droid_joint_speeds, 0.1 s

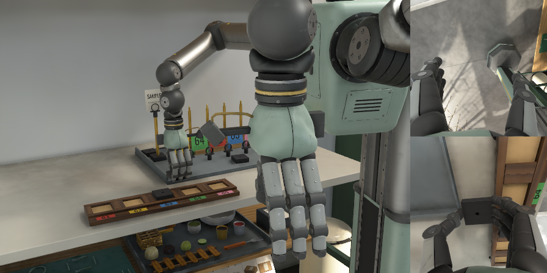R joints 98 68 -118 119 -70 -7 32, 408 -351 58, -1 1 -100, -28 96 1, 47, tips 0 -35 145, 23 29 146, 0 29 146, -23 29 146. L joints 13 126 -12 131 -68 28 -142, 332 450 284, 0 0 -100, 0 -100 0, 126, tips 0 76 145, 23 -74 147, 0 -74 147, -23 -74 147. Torso joints 808. Base. Camera 489 926 527, -13 -95 -27, -99 14 -3

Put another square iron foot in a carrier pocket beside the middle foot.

[-0.03, -0.16, 0.06, -0.11, 0.01, 0.02, 0.14, 0.74, 0.000, 0.000, 0.000, 0.000, 0.000, 0.000, 0.000, 0.000, 0.000, 0.000, 0.000, 0.000, 0.01, 0.00, -0.01, 0.01, 0.00, 0.00, 0.00, 0.00, 0.000, 0.000, 0.000, 0.000, 0.000, 0.000, 0.000, 0.000, 0.000, 0.000, 0.000, 0.000, 0.000, 0.000, 0.000, 0.00]
